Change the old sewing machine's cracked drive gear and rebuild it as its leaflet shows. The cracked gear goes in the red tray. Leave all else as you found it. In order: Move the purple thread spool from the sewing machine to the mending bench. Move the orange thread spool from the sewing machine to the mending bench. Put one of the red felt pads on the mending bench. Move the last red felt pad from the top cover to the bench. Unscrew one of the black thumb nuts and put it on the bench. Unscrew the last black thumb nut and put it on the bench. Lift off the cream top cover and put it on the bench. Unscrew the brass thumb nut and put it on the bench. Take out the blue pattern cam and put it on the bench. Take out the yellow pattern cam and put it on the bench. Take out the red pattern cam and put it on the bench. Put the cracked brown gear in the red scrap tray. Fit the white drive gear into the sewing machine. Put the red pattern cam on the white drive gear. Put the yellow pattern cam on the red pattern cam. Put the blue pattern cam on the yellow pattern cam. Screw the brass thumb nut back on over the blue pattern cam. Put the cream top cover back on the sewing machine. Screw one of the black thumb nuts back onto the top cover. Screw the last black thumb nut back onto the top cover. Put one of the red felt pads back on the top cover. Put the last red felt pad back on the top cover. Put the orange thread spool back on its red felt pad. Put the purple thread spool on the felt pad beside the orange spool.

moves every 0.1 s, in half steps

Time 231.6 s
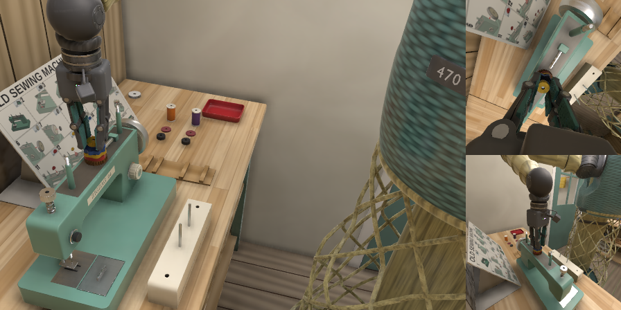C535 R443611415500600500599500512021e482501517

R500494500502400501500
R501494498502402501500e502500501
R501494498500402500500
R500494500500402500500
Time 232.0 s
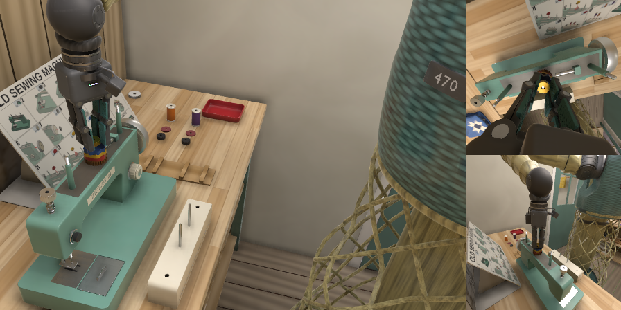C535 R443611415500600500564500577021e482501516

R501494498502402501500
R501494498502402501500
R501494498500402500500
R501494498500402500500
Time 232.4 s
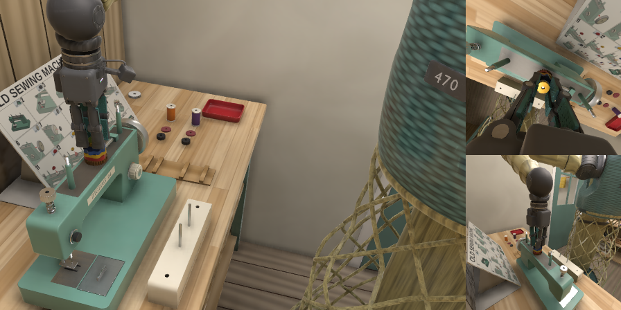C535 R443611415500600500494500600021e481499516

R503494499500402500500
R503494499500402500500e500500504
R503494499500402500500
R501494498500428500500
